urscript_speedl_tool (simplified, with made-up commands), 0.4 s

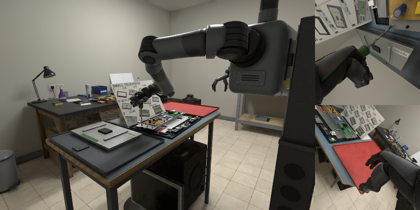R 505 186 1373, 0 100 0, -98 0 22, 63, tips 16 7 123, 27 86 125, 6 86 125, -16 86 121. L -136 200 901, -45 23 -86, 77 -39 -51, 0, tips 23 -35 94, 25 -41 68, 6 -40 66, -13 -37 59. Base. Camera 370, 0 22 98, 100 1 0

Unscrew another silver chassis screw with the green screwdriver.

right: speedl(in_tool([0.000, 0.000, 0.000, 0.00, 0.00, 0.00]), a=5)
right: rq_move(90)
right: set_thumb([0.000, 0.000, 0.000])
right: set_index([0.000, 0.000, 0.000])
right: set_middle([0.000, 0.000, 0.000])
right: set_ring([0.000, 0.000, 0.000])
left: speedl(in_tool([-0.028, -0.018, -0.011, 0.36, -0.15, 0.09]), a=5)
left: rq_move(255)
left: set_thumb([0.000, 0.000, 0.000])
left: set_index([0.000, 0.000, 0.000])
left: set_middle([0.000, -0.003, -0.006])
left: set_ring([0.000, -0.003, -0.002])
set_base([0.000, 0.000, 0.000])
